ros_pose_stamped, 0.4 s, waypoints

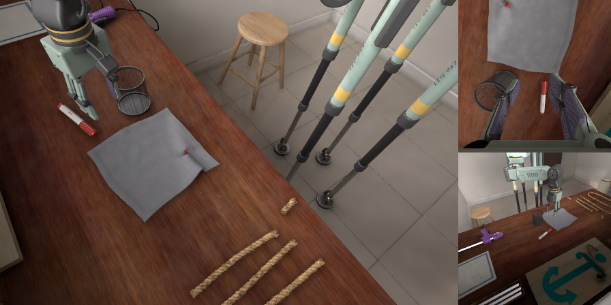R 686 444 884, -1 0 -100, 46 89 -1, 52. Camera 409 791 1312, 0 -54 -84, -98 -16 10
pose: {position: {x: 0.6859, y: 0.4436, z: 0.8835}, orientation: {x: -0.239, y: -0.971, z: 0.002, w: 0.003}}
gripper: {position: 0.0524}

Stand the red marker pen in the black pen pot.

pose: {position: {x: 0.7524, y: 0.4363, z: 0.8255}, orientation: {x: -0.239, y: -0.971, z: 0.000, w: -0.001}}
gripper: {position: 0.0484}
